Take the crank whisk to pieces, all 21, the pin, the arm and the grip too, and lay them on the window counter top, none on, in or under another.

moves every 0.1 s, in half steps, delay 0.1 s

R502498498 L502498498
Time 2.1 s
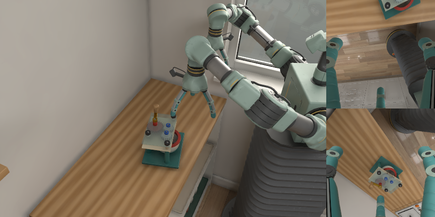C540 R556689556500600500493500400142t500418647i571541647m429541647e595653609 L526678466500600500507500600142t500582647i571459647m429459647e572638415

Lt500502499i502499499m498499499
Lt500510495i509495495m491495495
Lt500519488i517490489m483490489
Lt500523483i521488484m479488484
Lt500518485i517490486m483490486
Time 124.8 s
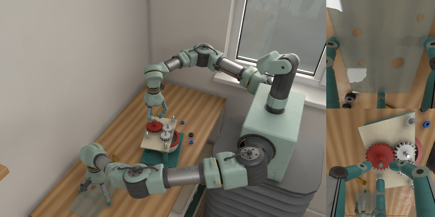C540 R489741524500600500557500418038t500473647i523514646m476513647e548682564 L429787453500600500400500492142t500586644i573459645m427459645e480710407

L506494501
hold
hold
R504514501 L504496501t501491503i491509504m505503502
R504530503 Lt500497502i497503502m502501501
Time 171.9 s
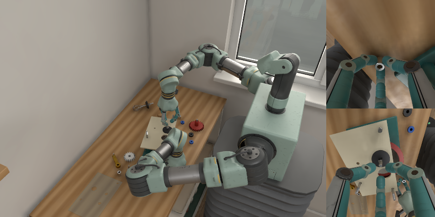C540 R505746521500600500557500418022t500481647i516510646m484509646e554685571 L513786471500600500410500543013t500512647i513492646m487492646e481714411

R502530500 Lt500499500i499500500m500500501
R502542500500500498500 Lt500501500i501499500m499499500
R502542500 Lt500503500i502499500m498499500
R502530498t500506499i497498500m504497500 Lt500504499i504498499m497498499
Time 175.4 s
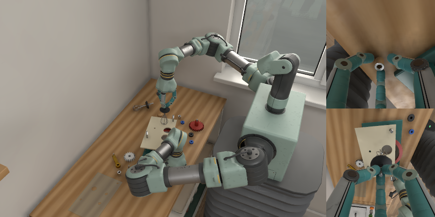C540 R500723528490599491575501433003t500491646i509505646m493504646e562673575 L513786472500600500410500543030t500523647i520489647m480489647e481714411

R451488582483424546500
R451504582486424550500
R452518580490426553500
R454532577493428556500
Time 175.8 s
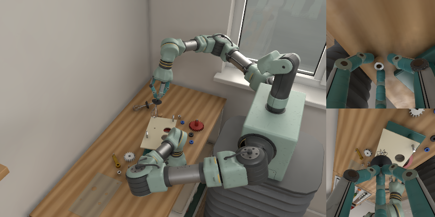C540 R491723540473593475593518468003t500491646i509505646m493504646e571680583 L513786472500600500410500543030t500523647i520489647m480489647e481714411

R457544573496430560500 L502494498
R462556568500434563500 L502474498
R466568561503436566500 L502450498t500504500i503498500m497498500
R472576551507440569500 L500416502500494500500t500512500i511494500m490494500
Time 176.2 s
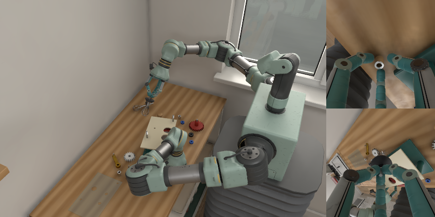C540 R484730551457581460588548502003t500491646i509505646m493504646e579693587 L513783472500600500410500543031t500524647i520488647m479489647e481712411

R477584544509442571500 L498392508500486500500t500520500i517490500m483490500
R481592537512446574500 L493382523500474500500t500524500i522487500m478487500
R486600532512450572500 L488384540500464500500t500526500i524486500m476486500
R489616522511462559500 L482396560500458500500t500526500i524486500m476486500
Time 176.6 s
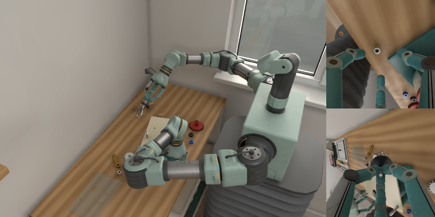C540 R480744557443564448559575528003t500491646i509505646m493504646e584709587 L512766475500600500405500532083t500550647i542476647m457476647e479702414

R493628515508476542500 L477408575500456500500t500527499i524486499m476486499
R496630507505488525500 L472424588500454500500t500524498i524486497m476486497
R500620502 L469436596500454500500t500525493i524486492m476486492
R502594498 L467448604500452500500t500521491i519489490m481489490
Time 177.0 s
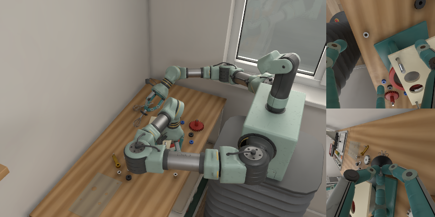C540 R479764560438555443541584536003t500491646i509505646m493504646e585724583 L508754488500600500400500508142t500583645i572458645m428459645e480695424

R506570499 L467456608500452500500t500515492
R510552502 L466466610502452500500t500508495
R513542507t500509495m508494495 L466472612502454500500
R515540507 L466480612502462500500t500499500
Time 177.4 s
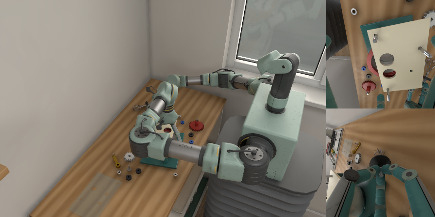C540 R480774561438554443540584537003t500491646i510505646m493504646e585729580 L502748506500600499402500482142t500598637i584452637m416452637e484692438

R513538507 L467486608502472500500
R511540504 L470490590t500499500
R508536502 L477494567502492502500
R506526499t501507497i489492493 L486496540
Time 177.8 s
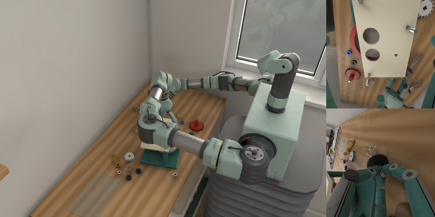C540 R481782562438554443540584536003t500492645i511506647m492504646e585732579 L497746523501600499405500470142t500597637i584452637m416452637e490690451

hold
R503506496502500498500
Ri487493492m510497494
hold
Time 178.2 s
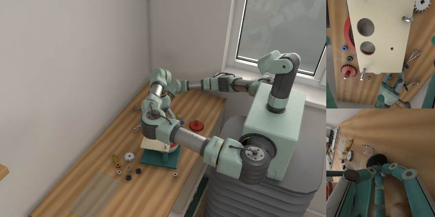C540 R482782562437554443539584536003t500491646i511504647m491502646e585733578 L497746524500600500405500470142t500597637i584452637m416452637e492689454

hold
hold
Rt501507496i487494492m510498495
L501498496
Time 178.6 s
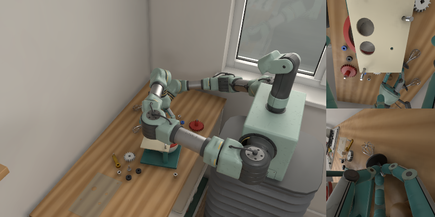C540 R481782562438554443539584536003t500491645i510505646m491502646e585733578 L497746524500600500405500470142t500597637i584452637m416452637e492689454

hold
Rt501507497m511499495
hold
L501498496
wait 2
Rt500504499i493497497m505500498 L501524496
Rt500499500i499500500m501500500 L501550496
Rt500498500i501501500m499501500 L501578496
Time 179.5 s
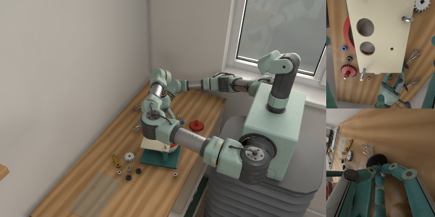C540 R481782562438554443540584536004t500491646i511505647m491503646e585733578 L497748524500600500405500470142t500597637i584452637m416452637e492691454

Rt500497500i502501500m498502500 L500588498
Rt500496500i503502499m497502499 L501576496
Rt500493500i505504499m493505500 L503554496
Rt500492500m494504500 L503528496
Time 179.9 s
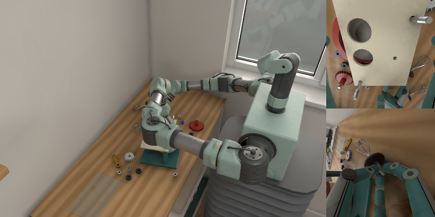C540 R481783562438554444540584537011t500487646i513506647m489505646e585733578 L496761524500600500405500470142t500597637i584452637m416452637e492700454

Ri502503500m496504500 L503512496
Rt500498501m498502501
Lt500496503i497501503m503502503
Lt500489508i491505508m510506508
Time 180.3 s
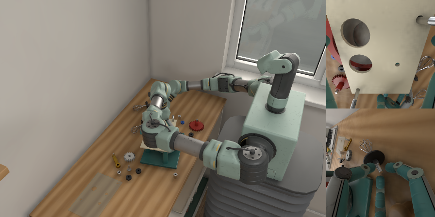C540 R481783562438555444540584537022t500480646i516510646m483509646e585733578 L497763524500600500405500470142t500597637i584452637m416452637e492701454

L501498496t500489508i490506508m510506508
Lt500489506i488507507m511506507
Lt500490503i487508504m512506504
Lt500500499i496502502m504502502
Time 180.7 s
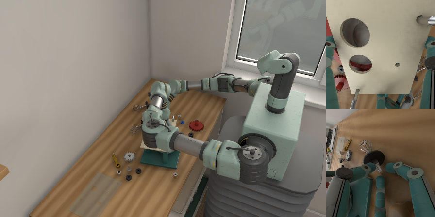C540 R481783562438555444540584537022t500481647i516510646m483509647e585733578 L497764524500600500405500470142t500586645i575457644m425457644e492701454

Lt500498500i492505504m509505504
Lt500493503i486509506m515508506
Lt500490503i484510506m517510506
Lm516509506
Lt500491503
hold
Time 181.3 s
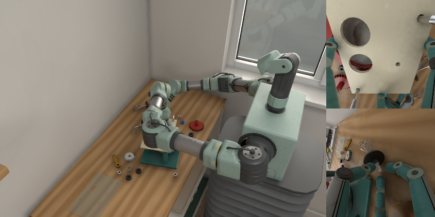C540 R481783562438555444540584537022t500481647i516510646m483509647e585733578 L497764525500600500405500470142t500585644i573457645m427458645e492701454

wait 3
R501494494 Lt500490504i487510506m514508506
hold
R501494494
hold
hold
L501490496
L501480496
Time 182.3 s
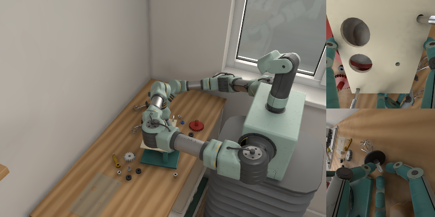C540 R481783562438555444540584537022t500481647i516510646m483509647e585733578 L497763524500600500405500470142t500585645i573457645m426458645e492701454

L501470496
L501464494
L501462494
L501462494
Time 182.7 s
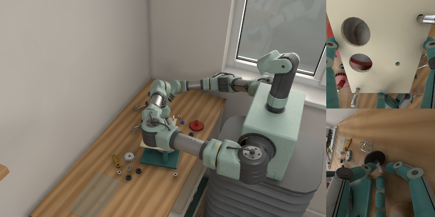C540 R481783562438555444540584537022t500481647i516510646m483509647e585733578 L497760525500600500405500470142t500585645i573457645m427458645e492698453

L501464494
L501464494i487511505m514509505
L501462496
L499456494
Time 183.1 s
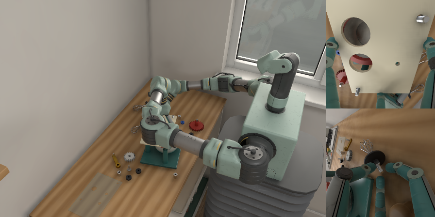C540 R481783562438555444540584537022t500481647i516510646m483509647e585733578 L497755525500600500405500470142t500585645i573458645m427458645e491695453

L500436492
L497416485e498450498
L486410457500502500500e483450470
L478418426500504500500t500488504i487510505m512507505
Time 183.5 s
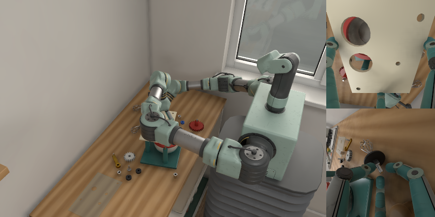C540 R481783562438555444540584537022t500481647i516510646m483509647e585733578 L496746523500600500405500470142t500585644i574458645m427459645e490688452

L466446393498506500500
R502492498 L458472372498508500500
R511478504 L452498358498510500500
R522462514 L451514356500510500500
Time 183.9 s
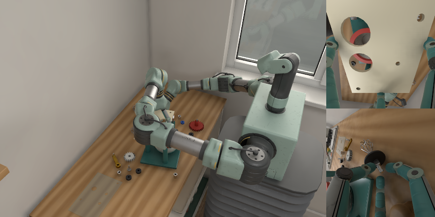C540 R481783562438555444540584537022t500481647i516510646m483509647e585732579 L490738508500600500404500473142t500585644i574458645m427459645e483684435

R531444520500500498500 L453528356500510500500
R533432519497504493500t500496500i504502501m497502500 L456536361498510500500
R532424502494516476500t500488500i511506501m490507500 L461538374498510500500
R530420483488528457500t500480500i518510500m483511500 L465536387498508500500i488510505m511508504
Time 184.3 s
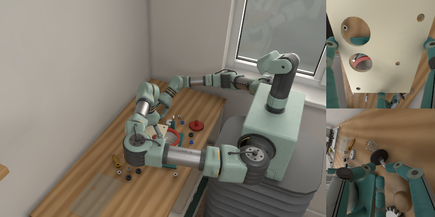C540 R486775565439556444542583536026t500479647i518511647m482510647e591727584 L482743486500600500402500478142t500585644i574458645m427459645e478687413

R527420467485540442500t500475500i522512500m478513500 L469534400500508500500
R525426454484550436500t500474499i524514499m476514499 L469534406500506500500
R525432446485556432500t500474499i524514499m476514499 L471536411498506500500
R524438440487560432500t500474499i524514499m475514499e466434508 L472536413498506500500
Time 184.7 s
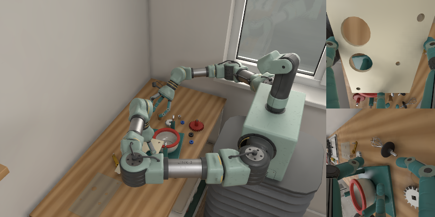C540 R490763561446569451571568518084t500449647i543525647m457525647e592714589 L477749471500600501402500482142t500585644i574458645m427459645e478691398

R523440433489568431500t500472500i524514500m475514500e455442499 L473538411498506500500
R523442425491576429500t500482500i517510500e439444490 L471542409500506500500
R524444419496584428500t500491500 L470548404500508502500
R526444409500594429500t500498500 L467556400500508502500
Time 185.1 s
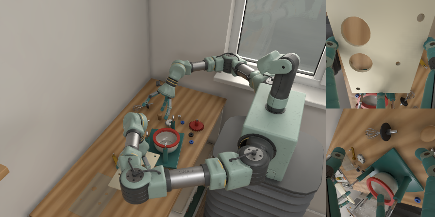C540 R494755551460584464592537484142t500419647i570541647m429541647e585705588 L472755457501600500401501486142t500585644i574458645m427459645e481694385

R525446403504602429500 L465562395500508502500
R527448393512612431500 L464572393500508500500
R529452385519620432500t500501500 L464582391500508500500
R530460378523612443500 L469594400
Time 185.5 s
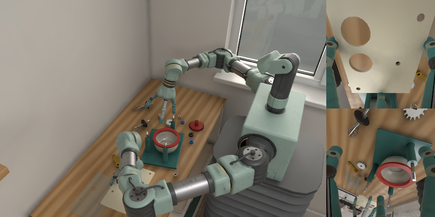C540 R498748536480596482577504436142t500417647i571541647m429541647e567694581 L466766441500600500400500490142t500585644i574458645m427459645e485699372

R531470376523594458500 L472602413
R529490396518564473500 L481594439t500487504i488511505m510507504
R523508425 L491578464498500502500
R516516458 L499550485
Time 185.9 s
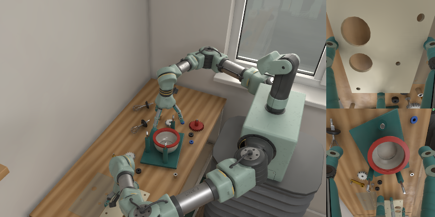C540 R502744518499600499539499408142t500418647i571541647m429541647e552689568 L461782428501600501400501492142t500585644i574458645m427459645e489705365

hold
hold
hold
hold
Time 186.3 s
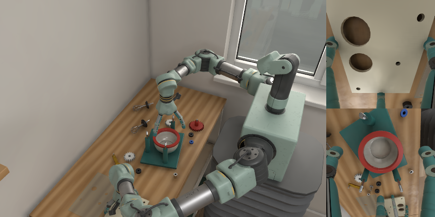C540 R503746515500600500535500406142t500418647i571541647m429541647e550691567 L461787427500600500400500492142t500585644i574458645m427459645e489707366

hold
hold
hold
L504494503
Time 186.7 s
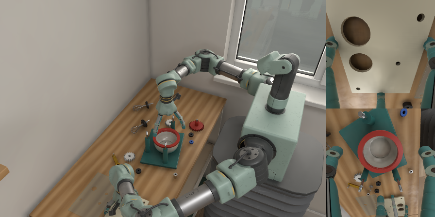C540 R503746514500600500535500406142t500418647i571541647m429541647e550691567 L461787427500600500400500492142t500585644i574458645m427459645e489707366

R505498507 L505494505m509507504
L505494505
R505498505
L504494503
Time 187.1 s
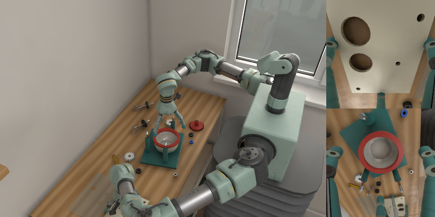C540 R503746515500600500535500406142t500418647i571541647m429541647e551691567 L461787427500600500400500492142t500585644i574458645m427459645e489707366

hold
hold
R504518501 Lt500492503i493507504m506504503
R504542501 Lt500498501i498502501m501501501
R504570501 Lt500501500i501500499m499500499
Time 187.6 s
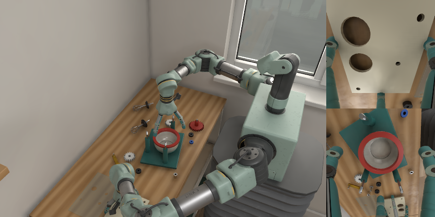C540 R503750515500600500535500406142t500418647i571541647m429541647e551692567 L461787427500600500400500492142t500586644i575458644m426458645e489707366

R504586501 Lt500502499i502499499m498499499
R504588501 Lt500503498i503499498m497499498
R504582501 L504498501t500508495i506496496m494496496
R504562501 Lt500509494i507495494m493495494
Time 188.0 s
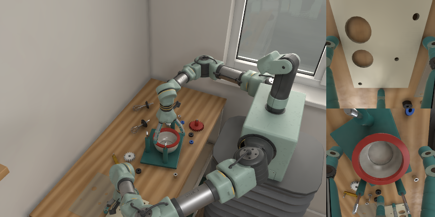C540 R503762515500600500535499406142t500418647i571541647m429541647e551701567 L461787427500600500400500492142t500590642i578456642m423457643e489707366

R504540501t500504500i496498500m504498500 Lt500506496i504497496m495496496
R504520501t500512500i490494500m511494500 Li502498498
R504510501i490494500
Rt500509499i491495499m508495499 Lt500499501
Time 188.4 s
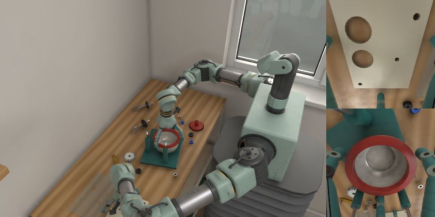C540 R504768515500600500535500406130t500428647i563536647m437536647e552705567 L461787427500600500400500492142t500596638i582453639m418453639e489707366

Rt500501501i499500501m500500501
Ri494497503m506497503
Rt500505503i488493504m513493504
Rt500507502i486492503m514492503
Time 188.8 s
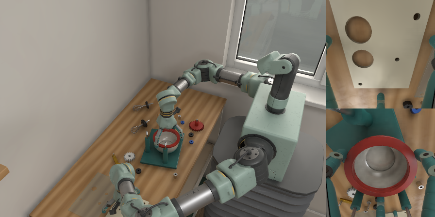C540 R504768515500600500535500406128t500428648i562536648m437536648e552705567 L461787427500600500400500492142t500595639i582453639m418453639e489707366

hold
R502498500
R502486500m513494502
R502470500
R502438500 L502496500
R504406501 L502492500t500495503i497502503m504502503
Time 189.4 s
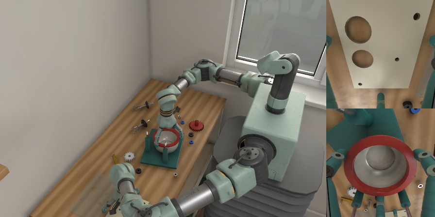C540 R503764515500600500535500406128t500428648i562535648m438535648e551702567 L461787427500600500400500492142t500595639i582453639m418453639e489707366

R504378501 L504472503t500487508i490506508m511506508
R505364505 L506448509502498500500i489506507m510505507
R506372524 L517422530502492500500t500498501i495503502m504502502
R508392551 L530408555500482500500t500502499i496502502m503502502
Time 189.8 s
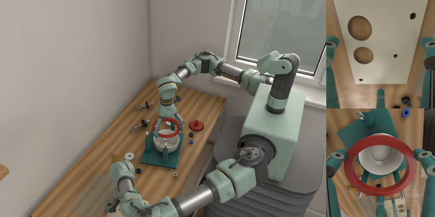C540 R503745516500600500535500406128t500428648i562535648m438535648e551690568 L462781429500600500400500491142t500584646i573458645m427458646e489705365

R513430588 L541406583500474500500t500499500
R515464619 L549414601498468500500
R518498638 L555424613498464500500i498501501m504502502
R519522644 L558434617500462500500t500493502i492505503m510505503
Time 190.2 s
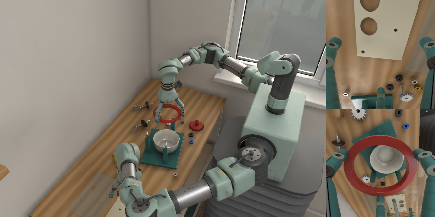C540 R505737531500600499535499406128t500428648i562535648m438535648e560683576 L468768443500600500403500476142t500583646i571459646m429459647e484700374

R517538642502500500500 L560442620500462500500t500499501i500500501m500499500
R517548640 L562448620500462500500i501499500m497498499
R518556636 L562452622500462500500
R517562634 L562454622500462500500
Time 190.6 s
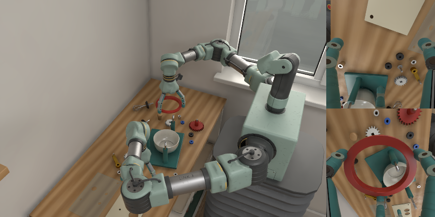C540 R507744553500600500535500406128t500428648i562535648m438535648e572686584 L478759462500600500410500456142t500582647i571459647m430459647e480699391

R517570632 L561458624500462500500
R518574628 L563460624500462500500
R517580623 L563464624502462500500
R515586619 L563464624502462500500
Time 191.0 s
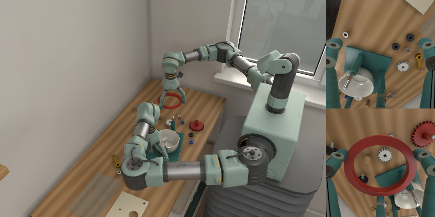C540 R510758576500600500535499406128t500428648i562535648m438535648e579692587 L488753484500600500423499436142t500582647i571459647m429459647e479698412

R515592613 L563466624502464500500
R514598605 L563468624500468498500
R513606588 L562472620500476498500
R511608569 L558474611
